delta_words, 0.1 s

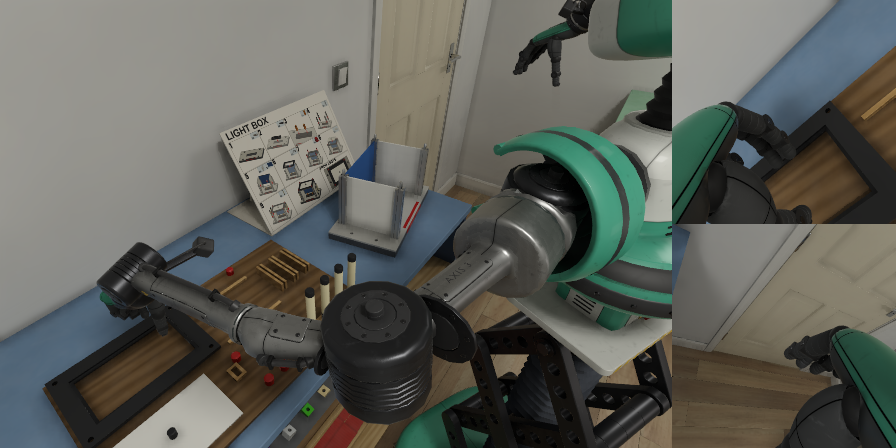R 516 302 1028, 0 100 0, -48 0 88, 96, tips 15 -12 123, 21 106 124, 4 106 125, -13 107 122, -28 104 102. L -319 537 437, 0 100 0, 68 0 -73, 42, tips 15 -18 124, 24 -75 126, 6 -75 126, -10 -40 66, -21 -39 60. Base. Camera 1554, 0 60 80, 100 1 0

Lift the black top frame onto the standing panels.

R away 1 L left 6 down 25 near 49 ccw 6 close 1t500500500r500500500l500499499 B500500500
